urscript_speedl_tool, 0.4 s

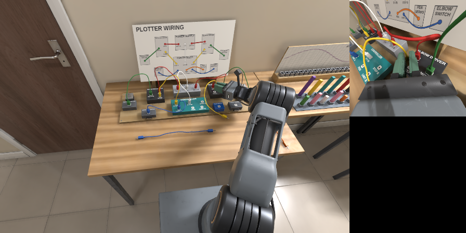R 228 606 684, -76 21 61, 63 0 78, 11. Base. Head -7 52. Camera 693, 0 78 62, 100 0 0

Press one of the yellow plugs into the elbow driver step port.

speedl(in_tool([-0.024, -0.001, 0.005, 0.00, 0.00, 0.00]), a=5)
rq_move(255)
set_base([0.000, 0.000, 0.000])
set_head([0.00, 0.00])
